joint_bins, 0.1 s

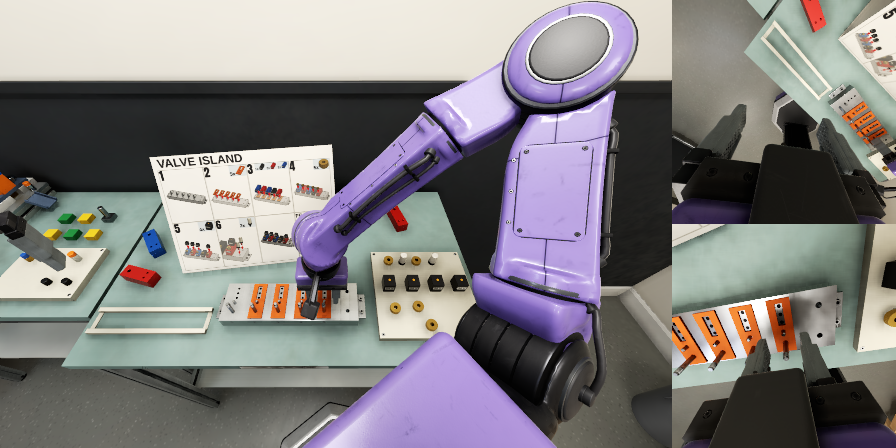R joints 149 32 29 138 -51 -53 117, 340 -166 78, 1 0 -100, -55 -83 0, 41. L joints 162 4 7 90 19 -87 32, 514 225 295, 0 0 -100, 0 -100 0, 94. Torso joints 713. Base. Head -34 49. Camera 115 -44 607, 55 -37 -75, -56 -83 0

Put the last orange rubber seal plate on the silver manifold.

132 137 122 129 124 121 116 122 128 128 128 128 128 127 128 255 128 128 128 128 128 128
